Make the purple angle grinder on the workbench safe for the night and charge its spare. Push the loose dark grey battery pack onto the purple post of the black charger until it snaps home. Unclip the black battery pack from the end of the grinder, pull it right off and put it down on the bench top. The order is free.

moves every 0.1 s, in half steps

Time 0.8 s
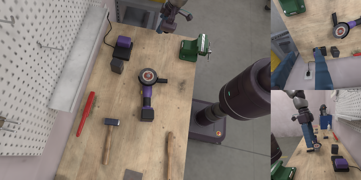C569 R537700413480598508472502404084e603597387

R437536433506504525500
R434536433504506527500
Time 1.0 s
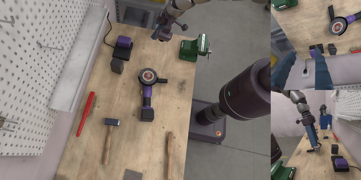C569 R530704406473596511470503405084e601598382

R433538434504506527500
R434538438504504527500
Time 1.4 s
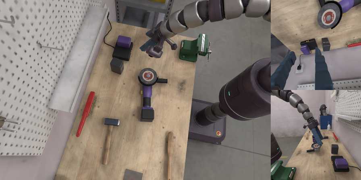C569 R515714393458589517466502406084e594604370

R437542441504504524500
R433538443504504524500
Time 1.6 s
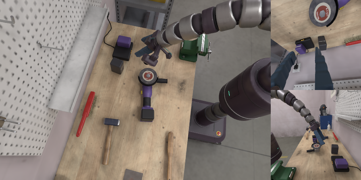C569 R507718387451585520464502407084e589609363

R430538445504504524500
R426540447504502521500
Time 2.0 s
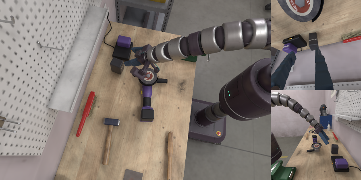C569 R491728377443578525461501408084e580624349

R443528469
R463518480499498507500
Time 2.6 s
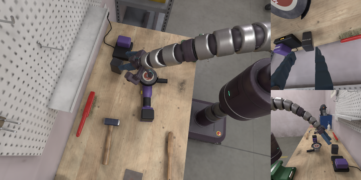C569 R484731374441577525461500408084e578634348

hold
hold
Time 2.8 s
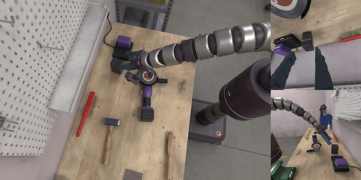C569 R484731374441577525461500408084e578634348

R501492499
hold
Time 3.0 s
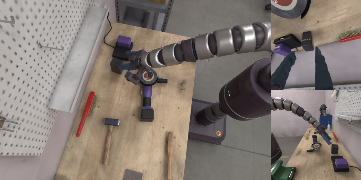C569 R484731374440576525461500408084e578634348

hold
hold
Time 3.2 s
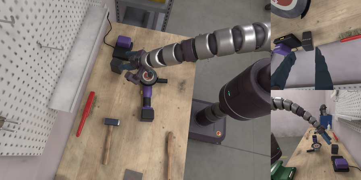C569 R484731374440576525462500408084e578633348

R483518511
R463540523
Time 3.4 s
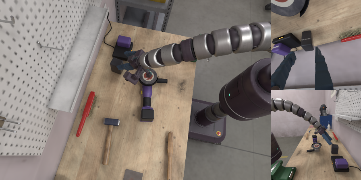C569 R482734375441577525461501408084e577636350

R461558529499498499500
R462552524499498501488
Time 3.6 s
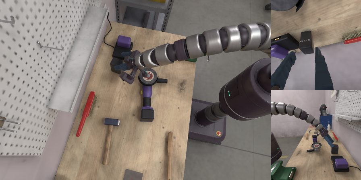C569 R477740378442578524462501408084e573644356

R469546523
R475540517499498504500
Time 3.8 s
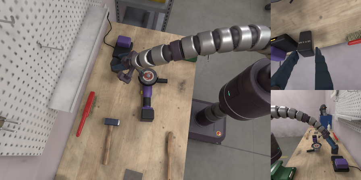C569 R473745380442577524462500408072e571651360

R480530514
R486522514
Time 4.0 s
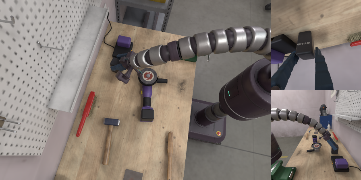C569 R471748382441577524462500407072e569657362

R494510509
hold
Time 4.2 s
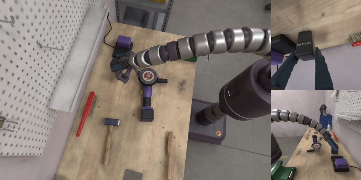C569 R470750383441577524462499407072e569659363

hold
R503498500500500500460
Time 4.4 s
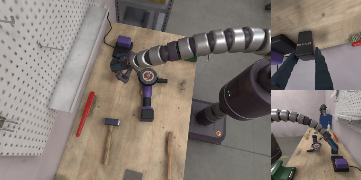C569 R470750383441577524462499407072e569659363

R501498499500500500460
R501496499500500500460
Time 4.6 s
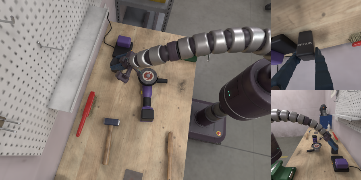C569 R470750383441577524462499407058e569659363

R503496497500500500470
hold
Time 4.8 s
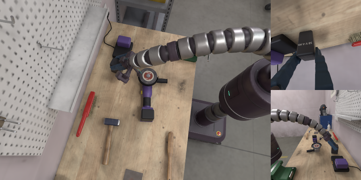C569 R470750383441577524462500407057e569659363

hold
hold
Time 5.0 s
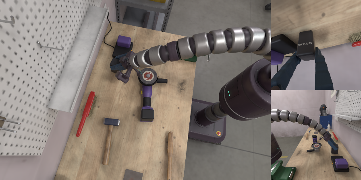C569 R470750383441577524462500407057e569659363

hold
hold
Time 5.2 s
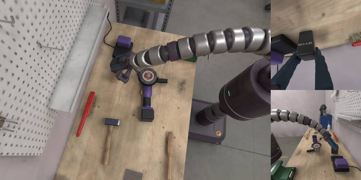C569 R470750383441577524462500407057e569659363

hold
R504498499
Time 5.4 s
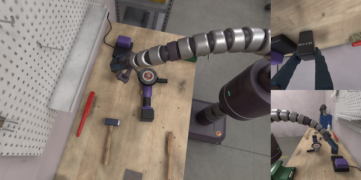C569 R470750383441577524462500407057e569659363

hold
hold
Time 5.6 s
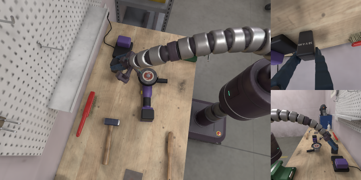C569 R471750383441577524462500407057e569659363

R503498497
hold
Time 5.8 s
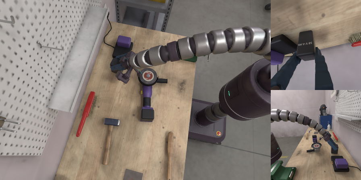C569 R471750383441577524462500407057e569659363

R501492499
R503466503500498500500
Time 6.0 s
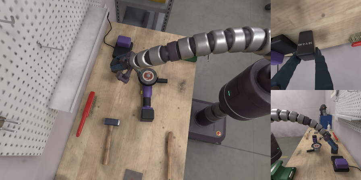C569 R471749383441577523462499407057e569658363

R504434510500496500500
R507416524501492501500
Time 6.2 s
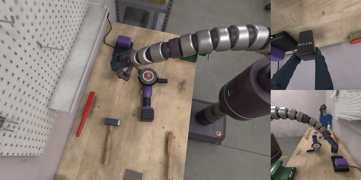C569 R471742384440577522464499407057e570653364

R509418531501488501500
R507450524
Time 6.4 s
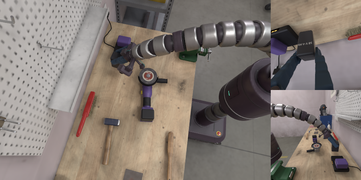C569 R473735387439576520468499405057e572647366

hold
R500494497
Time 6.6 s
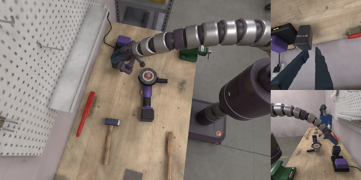C569 R473734387439577520468499405030e573645367

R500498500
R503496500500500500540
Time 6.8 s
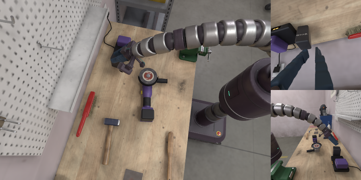C569 R472735387439577520468499405030e573645367

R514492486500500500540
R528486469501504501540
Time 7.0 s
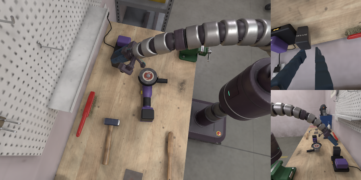C569 R474734386439576520468499405050e573644366

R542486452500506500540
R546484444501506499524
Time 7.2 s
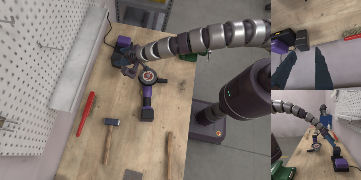C569 R479733380439576521466499406084e575640360

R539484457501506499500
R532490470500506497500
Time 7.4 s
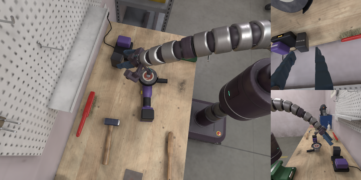C569 R483731376439576523464500407084e578636353

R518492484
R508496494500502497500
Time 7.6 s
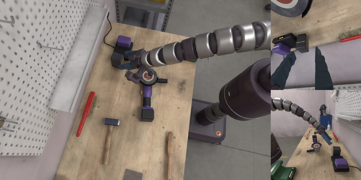C569 R484731375440576523464499407084e579635350

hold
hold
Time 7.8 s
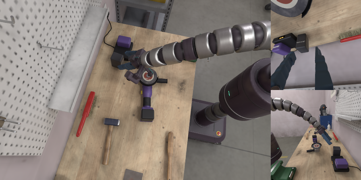C569 R484731375440577524463500407084e578635350

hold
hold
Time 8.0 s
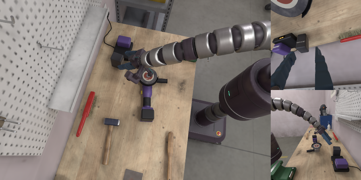C569 R484731374440577524463500407084e578635350

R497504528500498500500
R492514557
